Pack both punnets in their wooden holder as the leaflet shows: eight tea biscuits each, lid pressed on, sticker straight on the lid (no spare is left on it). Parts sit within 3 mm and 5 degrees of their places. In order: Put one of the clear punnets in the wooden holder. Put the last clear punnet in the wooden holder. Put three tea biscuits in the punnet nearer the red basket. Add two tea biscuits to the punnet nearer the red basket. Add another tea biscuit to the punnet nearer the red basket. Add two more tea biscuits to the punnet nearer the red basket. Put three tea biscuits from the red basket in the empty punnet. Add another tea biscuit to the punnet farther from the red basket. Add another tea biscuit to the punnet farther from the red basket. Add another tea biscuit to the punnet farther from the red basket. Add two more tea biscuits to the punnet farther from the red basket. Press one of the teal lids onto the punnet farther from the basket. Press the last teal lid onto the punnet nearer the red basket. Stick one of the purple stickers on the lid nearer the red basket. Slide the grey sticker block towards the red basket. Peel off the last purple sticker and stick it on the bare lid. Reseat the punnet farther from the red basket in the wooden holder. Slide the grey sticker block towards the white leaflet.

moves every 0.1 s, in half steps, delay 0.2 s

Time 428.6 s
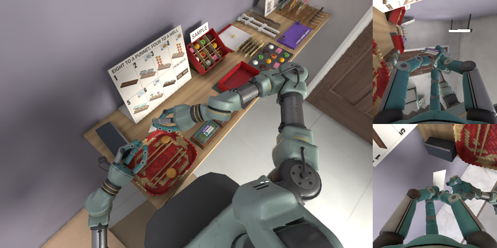C558 R480660350415552507503517401004t500502643i487506639m492489645e593628376 L465670333554466577442419505023t500520646i517490646m483490647e444709220

Rt500494503i516496507m505513502
hold
hold
hold
Rt500496502i514495506m507511500
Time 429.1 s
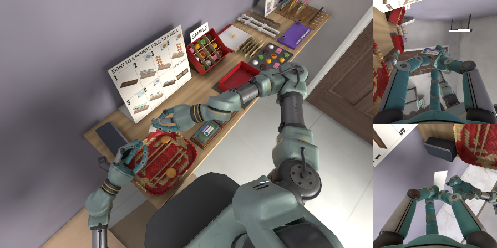C558 R480660350415552507503517401003t500501644i489507640m491490646e593628376 L465670333554466577442419505023t500520646i517490646m483490647e444709220

Rt500501500i508492503m513508497
Rt500502499i506490501m515507495
hold
Rt500498500i510493504m510509498
Rt500500499i509492503m512508497 L502500501
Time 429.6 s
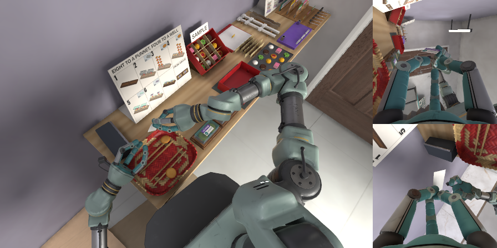C558 R480660350415552507503517401003t500502644i488506640m491490645e593628376 L465670333554466577442419505023t500520646i517490646m483490647e444709220

Rt500503498i505490500m516506494 L505500504501500498500
Rt500508495i499487495m522503489 L508500509
Rt500509495i498486495m523502488 L511498512501498496500
L512498514501498496500
Ri500486496m522502489 L516496516502498494500
